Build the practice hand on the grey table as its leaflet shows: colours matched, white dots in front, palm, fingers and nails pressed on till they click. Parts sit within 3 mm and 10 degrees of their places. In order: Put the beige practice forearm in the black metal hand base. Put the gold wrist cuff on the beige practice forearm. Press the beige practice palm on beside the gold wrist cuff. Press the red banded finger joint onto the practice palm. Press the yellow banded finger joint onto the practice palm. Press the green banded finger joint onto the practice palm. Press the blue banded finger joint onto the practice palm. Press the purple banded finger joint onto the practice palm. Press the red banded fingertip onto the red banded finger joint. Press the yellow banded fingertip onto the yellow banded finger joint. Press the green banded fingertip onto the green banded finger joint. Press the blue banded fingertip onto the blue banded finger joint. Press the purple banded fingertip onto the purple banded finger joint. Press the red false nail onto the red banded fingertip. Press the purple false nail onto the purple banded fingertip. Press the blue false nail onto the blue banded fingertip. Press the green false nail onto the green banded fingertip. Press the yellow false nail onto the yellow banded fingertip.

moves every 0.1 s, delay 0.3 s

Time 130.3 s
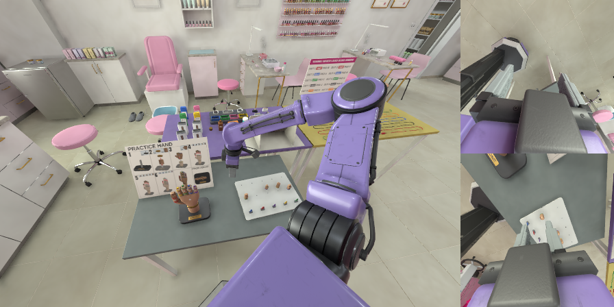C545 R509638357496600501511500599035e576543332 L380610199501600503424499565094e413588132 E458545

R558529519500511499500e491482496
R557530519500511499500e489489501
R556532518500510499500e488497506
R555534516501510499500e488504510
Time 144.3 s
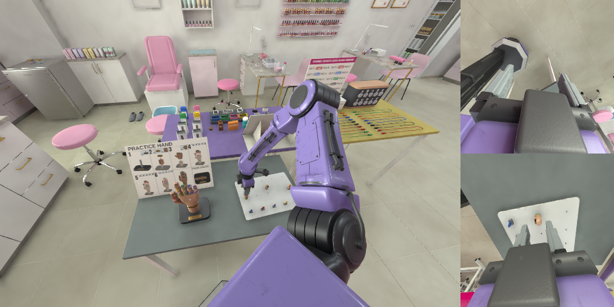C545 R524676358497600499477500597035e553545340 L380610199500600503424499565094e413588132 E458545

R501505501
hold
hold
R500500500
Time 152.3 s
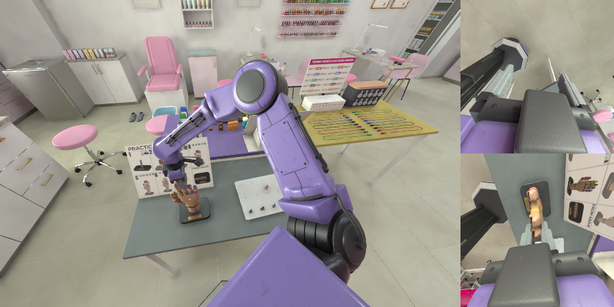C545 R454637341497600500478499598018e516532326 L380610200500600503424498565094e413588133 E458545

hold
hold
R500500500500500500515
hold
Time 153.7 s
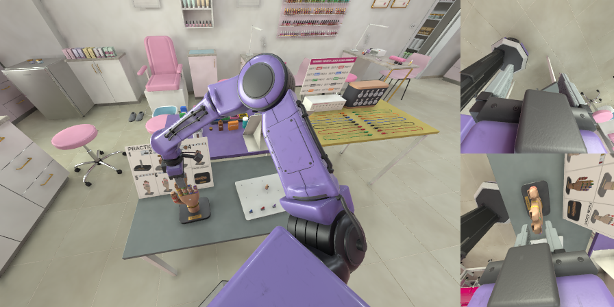C545 R455630341497600499478500598033e520528324 L380610199501600503424499565094e413588132 E458545

R562509513e549496505
R564516514e548501504
R564519515e548504504
R563521515e547507503
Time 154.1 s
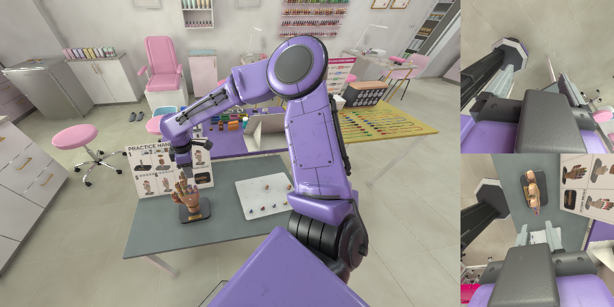C545 R467620344496600500478500598033e534523324 L380611199501600503424499565094e413588133 E458545

R563523515e545509501
R562525515e543512500
R561527515
R560527514
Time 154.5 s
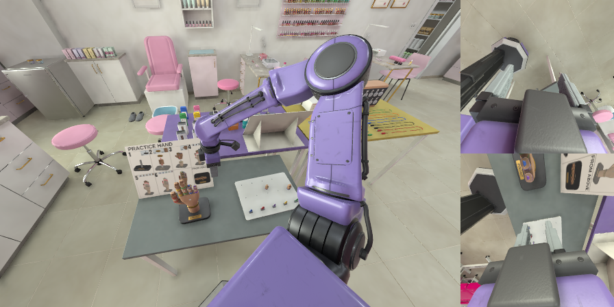C545 R490626349496600499478500598033e553524325 L380610199501600503424499565094e413588132 E458545

R559527513
R558527513500499499500e521505493
R558527513e507498494
R558527514e497493496
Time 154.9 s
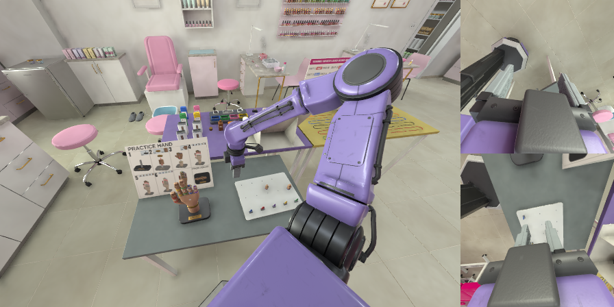C545 R512635355496600499478500598033e568529325 L380610199501600503424499565094e413588132 E458545

R558527514e494495499
R558528513e494500503
R558529512e496505507
R557530512e499511510
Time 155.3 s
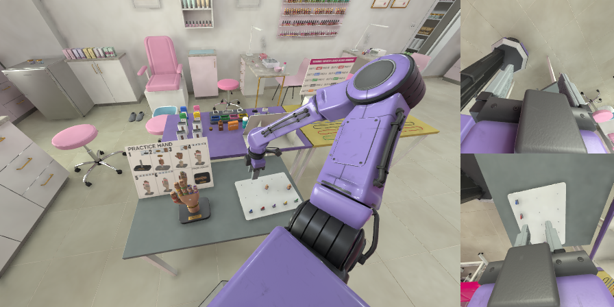C545 R533645360496600499477501597033e573529323 L380610199500600503424499565094e413588132 E458545

R556531513e502516513
R555531514e506521513
R554531515e510525513
R550532512e514528511
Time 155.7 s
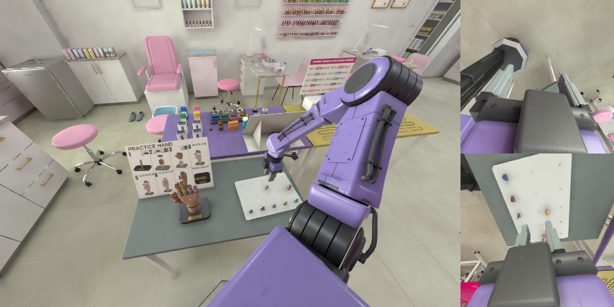C545 R554656364496600499477501597033e573531325 L380610199501600503424499565094e413588132 E458545

R545531510e514529510
R539528509
R534525508
R526522507
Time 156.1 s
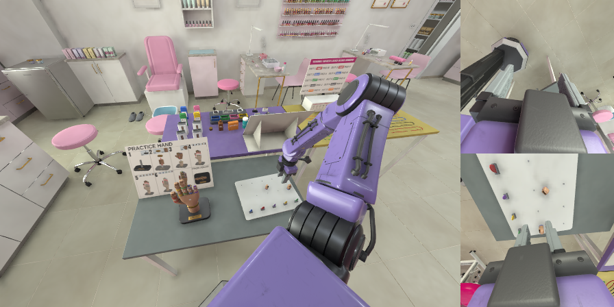C545 R573667369496600499477501597033e577540330 L380610199501600503424499565094e413588132 E458545

R519519505
R512515504
R507511502
R503507501
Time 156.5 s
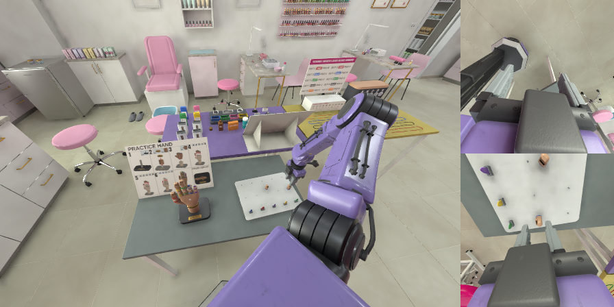C545 R586677372496600499477501597033e583551331 L380610199501600503424499565094e413588132 E458545

hold
hold
hold
R501510500
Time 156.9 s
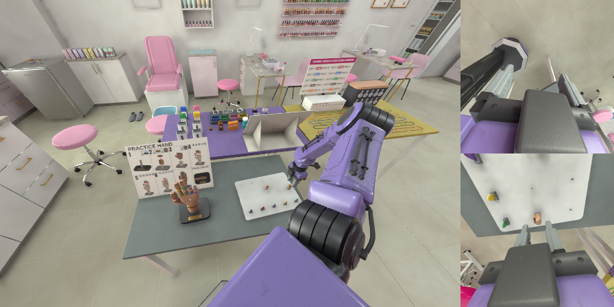C545 R590682373497600499477500597033e585556332 L380610199500600503424499565094e413588132 E458545

R500520501
R500526501
R500524501
R500519500
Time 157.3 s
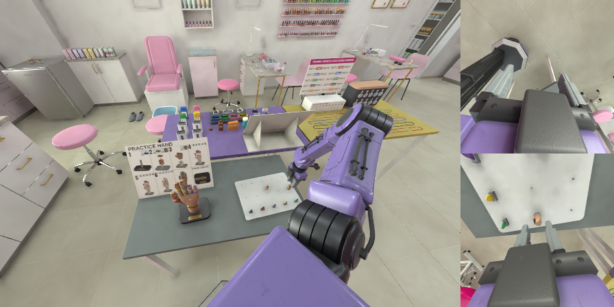C545 R590684374497600499477500597033e585557332 L380611199500600503424499565094e413588132 E458545

R500513499
R500507500
hold
R500501500
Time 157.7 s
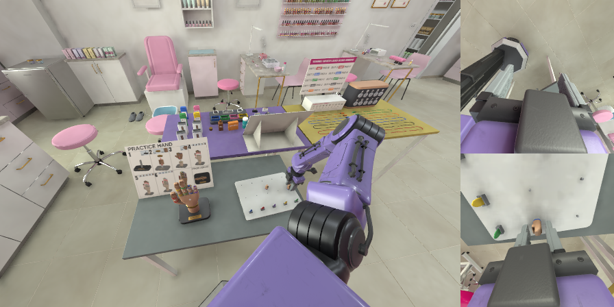C545 R590693374497600499477501597033e587565332 L380610199500600503424499565094e413588132 E458545

hold
hold
R500500500500500500466
hold
hold
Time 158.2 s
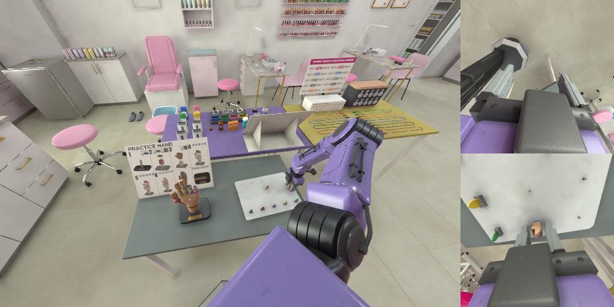C545 R590694374497600499477500597033e587567332 L380610199500600503424499565094e413588132 E458545

hold
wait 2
R499494500
R498483500
R490471498
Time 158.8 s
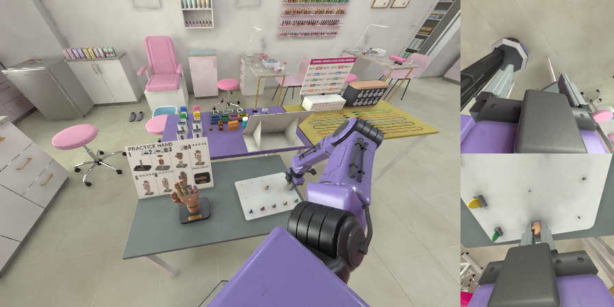C545 R590694374497600499477500597017e588567332 L380610199500600503424499565094e413588132 E458545

R477461495
R464458491
R455459488
R450463486
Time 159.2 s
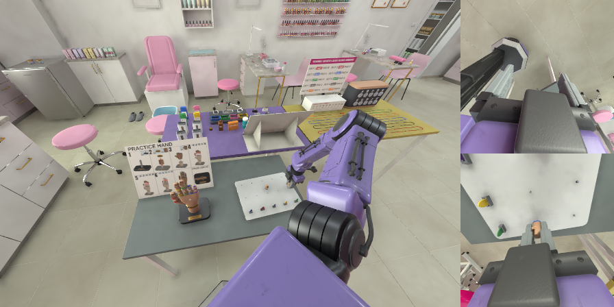C545 R588687373497600499477500597017e585562333 L380610199500600503424499565094e413588132 E458545

R447465485
R446466485
R445467485
R445468486
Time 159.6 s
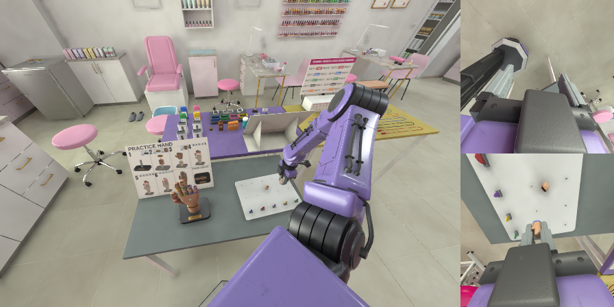C545 R572672369497600500477500597017e575545333 L380611199500600503424499565094e413588132 E458545

R444469486
R442470486
R441470486
R440470486
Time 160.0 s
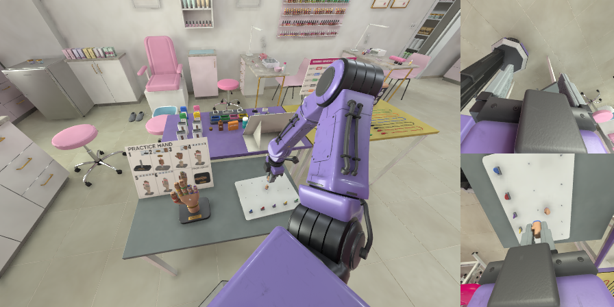C545 R552660364497600500478500597017e561532330 L380611199500600503424499565094e413588132 E458545

R440471486
R440472485
R441474485
R441474485
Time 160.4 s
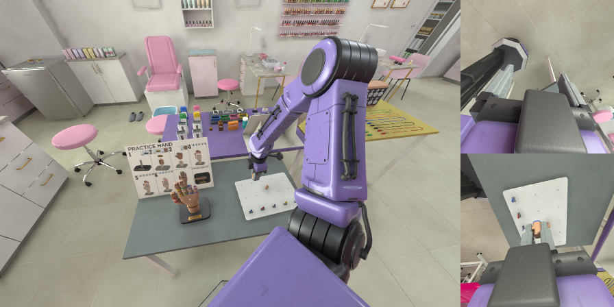C545 R531649359497600500478500597017e548522324 L380610199500600503424499565094e413588132 E458545

R440474486
R439475486
R439476486
R439478485
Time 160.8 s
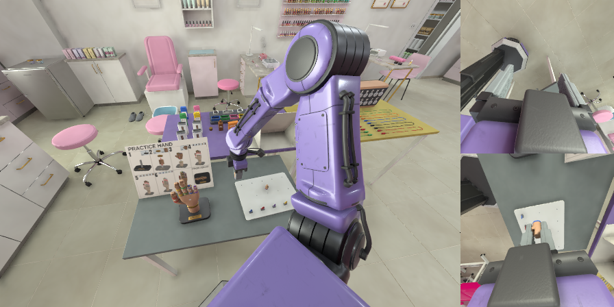C545 R509639354497600499477500597017e537517317 L380611199500600503424499565094e413588132 E458545

R440479484500501501500
R443482483
R447484484
R453489487
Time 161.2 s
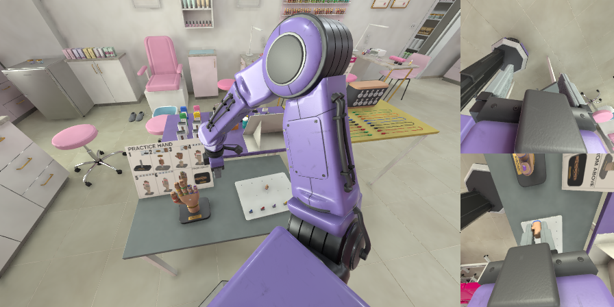C545 R487630349497600499477500597017e528515311 L380611199500600503424499565094e413588132 E458545

R460494490
R469501493
R478507496
R487511498
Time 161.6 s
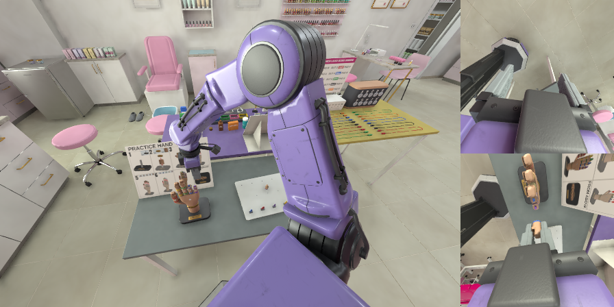C545 R469625343497600500478500598017e518516307 L380611199500600503424499565094e413588133 E458545

R494513499
R499512500
R501511500
R501508501
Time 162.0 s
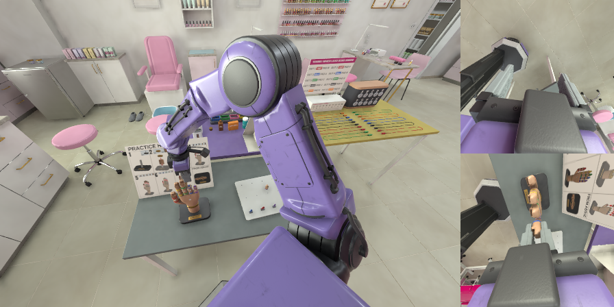C545 R461628342497600499478500598017e512519307 L380611199500600503424499565094e413588132 E458545

R500506501
hold
R500502500
hold
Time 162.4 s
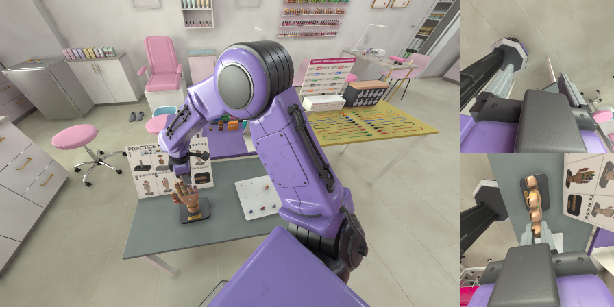C545 R461631342496600499478500598017e510521308 L380610199500600503424499565094e413588132 E458545

R501500500
hold
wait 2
R500501500
R500503499
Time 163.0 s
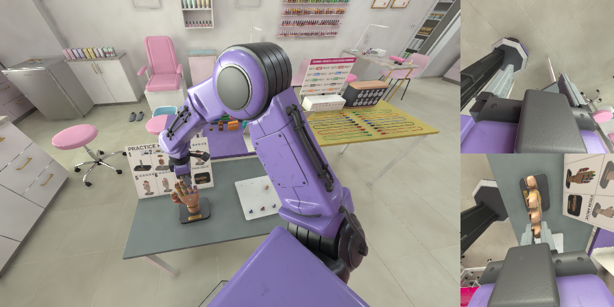C545 R461632342496600500478500598017e510521308 L380611199500600503424499565094e413588132 E458545

R500506499
R501506500
R501506500
R501506500
R501506500
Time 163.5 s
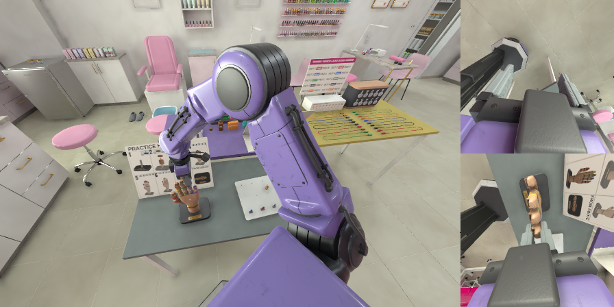C545 R461633342496600499478500598017e509521308 L380611199500600503424499565094e413588132 E458545

R501506500
R500506500
R500506500
R500506500
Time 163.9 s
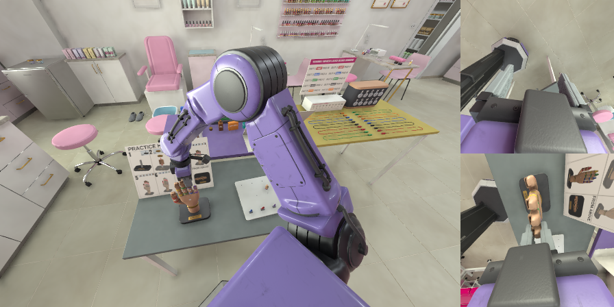C545 R461635342496600499478500598017e509522309 L380611199500600503424499565094e413588132 E458545

R501506500
R501508500
R501509501
R501510501
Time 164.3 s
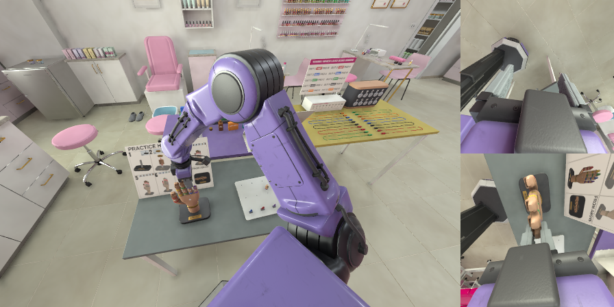C545 R461637342496600500478500598017e508523310 L380611199500600503424498565094e413588132 E458545

R501511501
R501510501
hold
R501509501
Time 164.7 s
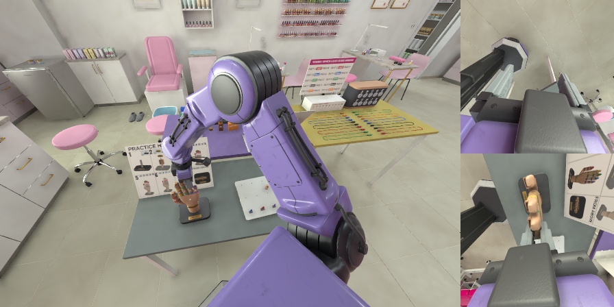C545 R461639342496600500478499598017e507524311 L380611199500600503424498565094e413588133 E458545

R501507501
R500504501
R500502500
R500501500
